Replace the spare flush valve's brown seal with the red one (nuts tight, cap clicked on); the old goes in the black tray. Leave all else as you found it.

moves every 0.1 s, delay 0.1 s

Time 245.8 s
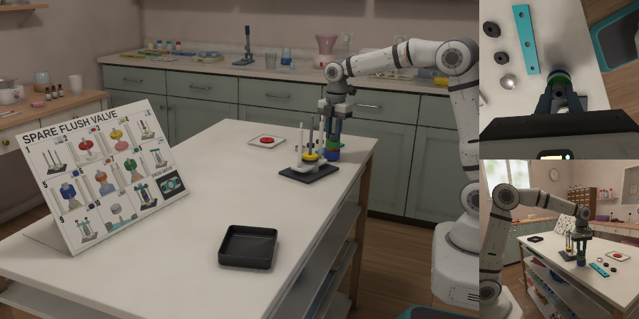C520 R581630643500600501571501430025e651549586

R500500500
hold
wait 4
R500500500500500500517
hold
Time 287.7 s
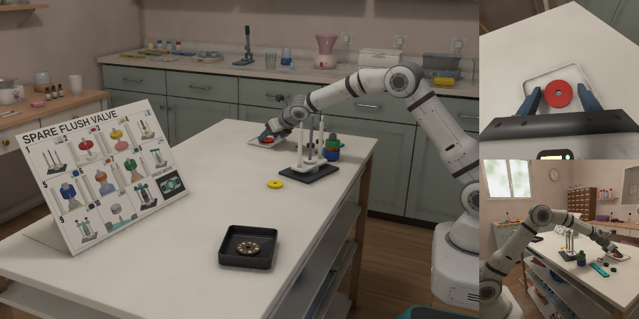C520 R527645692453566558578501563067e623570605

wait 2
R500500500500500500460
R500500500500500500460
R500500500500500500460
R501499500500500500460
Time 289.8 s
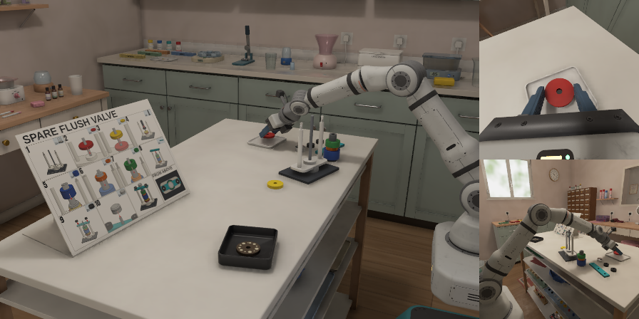C520 R527639692453566558578500563053e624568604

R500470498
R499463496
R500459494500499500500
R502459491
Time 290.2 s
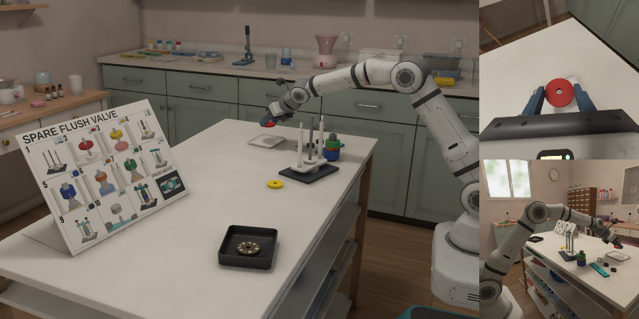C520 R527627691453566558578500563053e627565602

R503460489500498500500
R504461486
R506462484500498500500
R508465480
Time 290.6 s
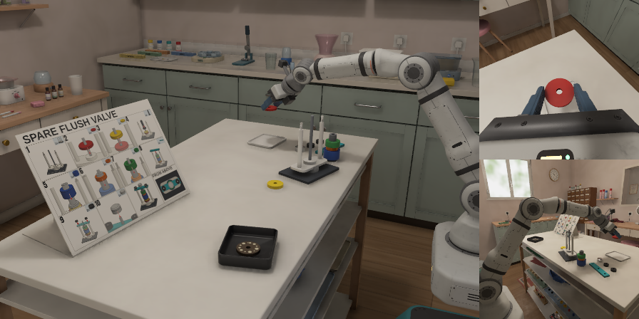C520 R529610687452566557576500565053e631561598

R509467477500498500500
R510470474
R511473472500498500500
R511477470
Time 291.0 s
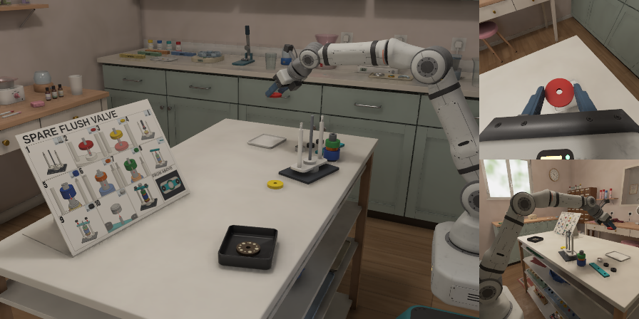C520 R532596677450566556575500566053e638556591

R511481467500498500500
R513486464
R514489462500498500500
R515491462
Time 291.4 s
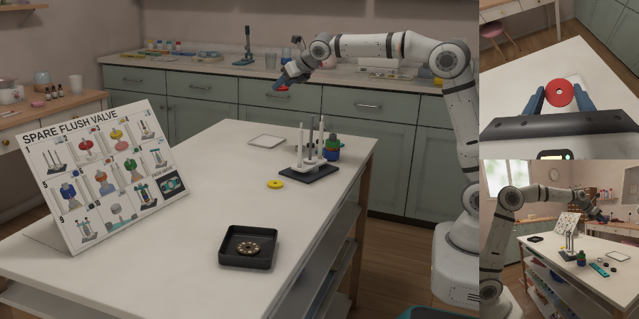C520 R537588663449566555573500568053e646550583

R514492463499498500500
R514493463
R513494463500498500500
R513495462
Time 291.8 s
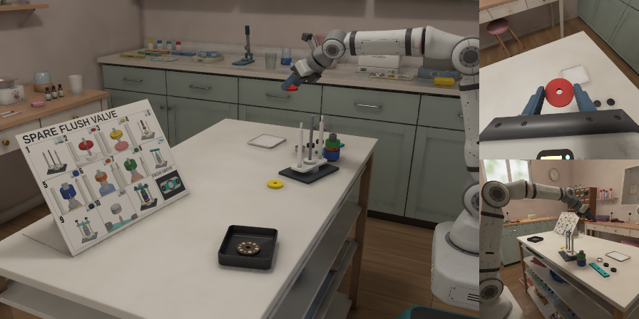C520 R543585648447566553572501570053e657546574

R513495461500498499500
R514497461
R515498462499499500500
R516501464
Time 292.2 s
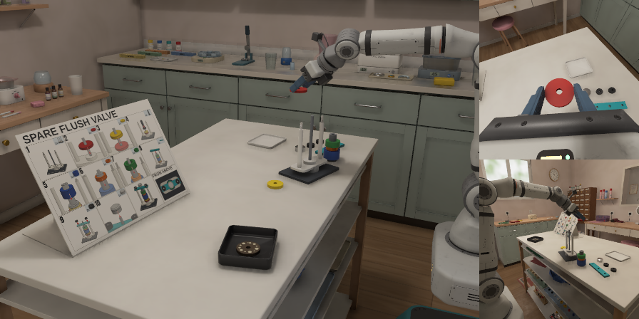C520 R548583631446566553570500572053e667544568

R515505467
R512514474
R509522483
R506525491
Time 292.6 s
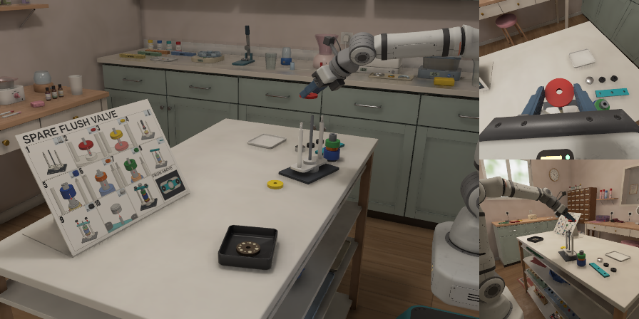C520 R554585618446566552570501572053e676544565

R504522495
R502517498
R501512499
R501507500
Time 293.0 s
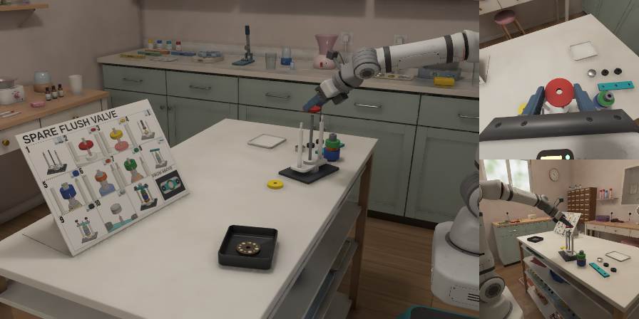C520 R556595615446566552570501572053e678544564

hold
hold
hold
R500501500
R500502499
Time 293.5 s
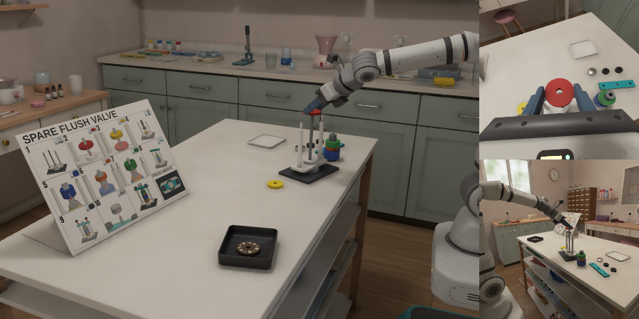C520 R557596615446566552570501572053e678544564

R501503499
R501503500
R501502501
hold
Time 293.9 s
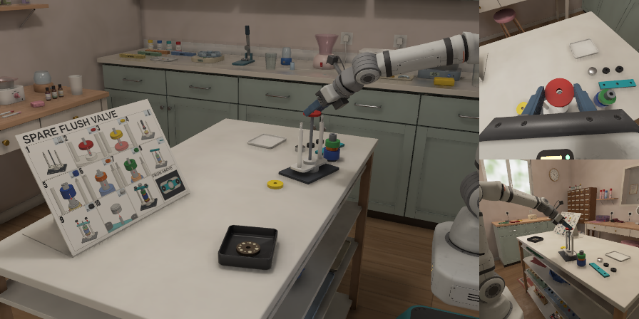C520 R557598615446566552570501572053e678544564

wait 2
R501500500
R501501499
R501502499
R500503500
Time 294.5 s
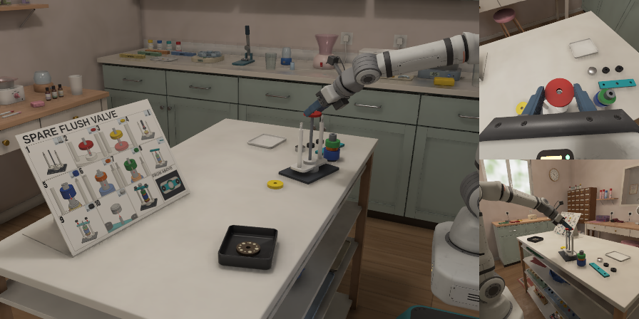C520 R557598615446566552570501572053e678544564

R500503500
R500503500
R500504499
R500504499
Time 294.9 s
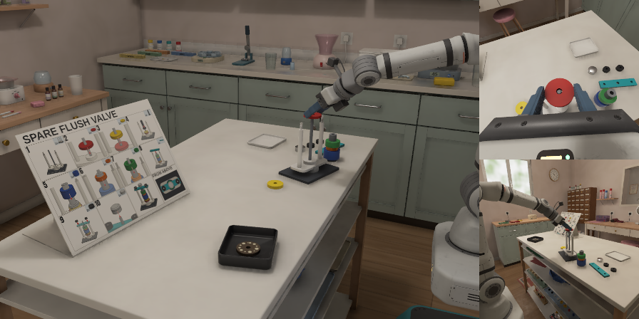C520 R557599615446566552570501572053e678544564

R500504500
R501503500
R501503501
R500503500
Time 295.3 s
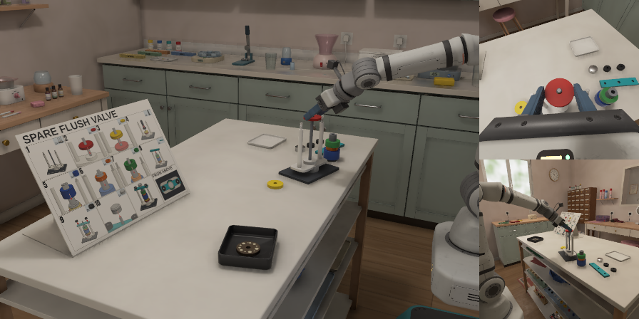C520 R557601615446566552570501572053e678544564

R500505500
R500505499
R500505499
R500506499
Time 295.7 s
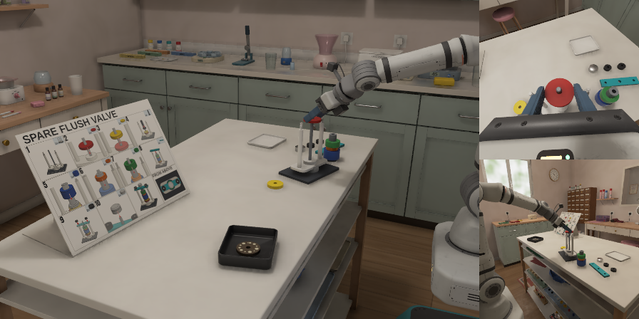C520 R557603615446566552570501572053e677544564

R501506500
R501506500
R501506500
R500506499
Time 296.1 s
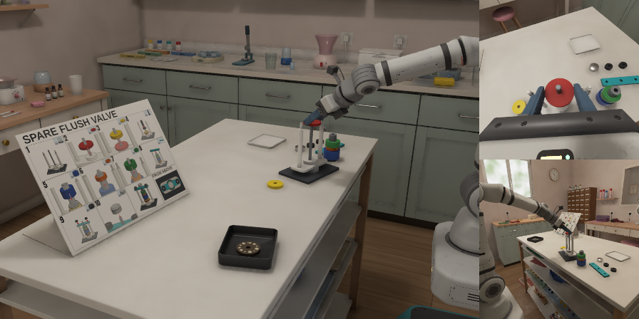C520 R557605615446566552570501572053e677544564

R500506500
R500506500
R500506500
R500505500
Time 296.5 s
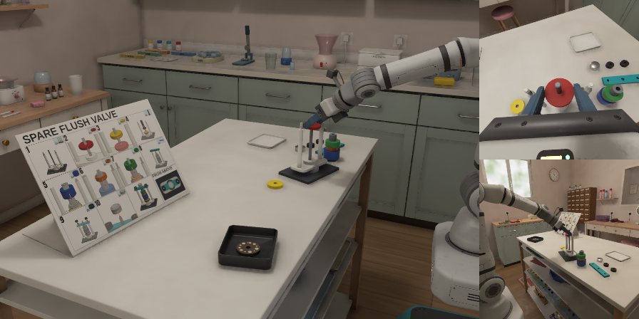C520 R557608615446566552570501572053e676544565

R500505500
R500505500
R499506499
R499507499
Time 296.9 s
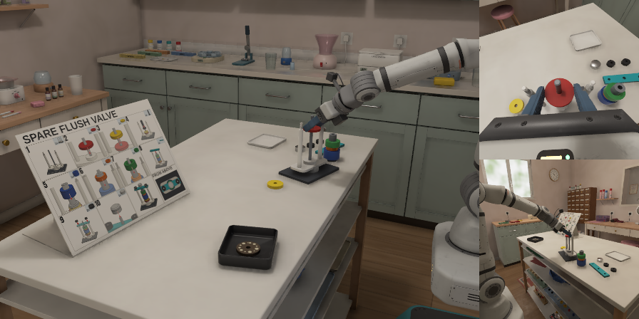C520 R557610615446566552570501572053e675544565

R500507500
R501507500
R501506500
R501506501
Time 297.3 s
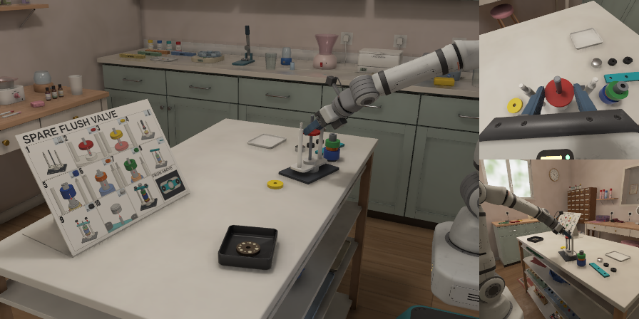C520 R557613614446566552570501572053e674544565

R501506500
R500505500
R500505500
R500506500
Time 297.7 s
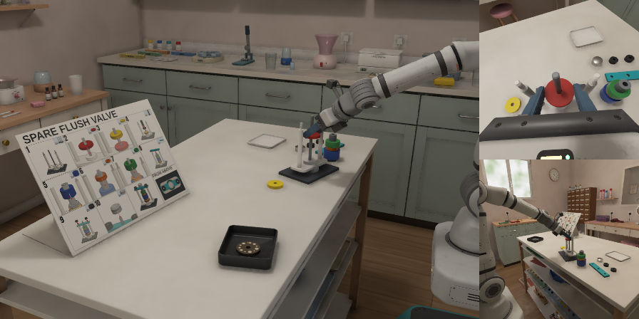C520 R557616615446566552570501572053e674544565

R500506500
hold
hold
hold
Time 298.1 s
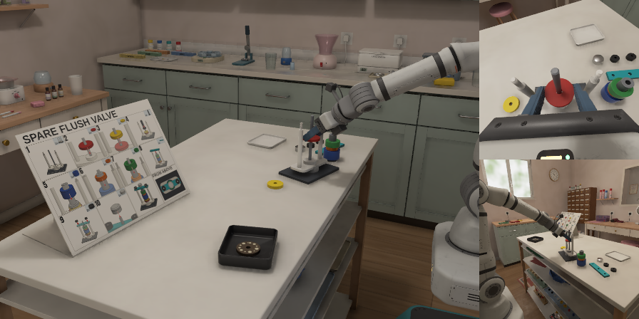C520 R557618615446566552570501572053e673544565

R500500500
R500502500
R500505500
R500506500
R500505499
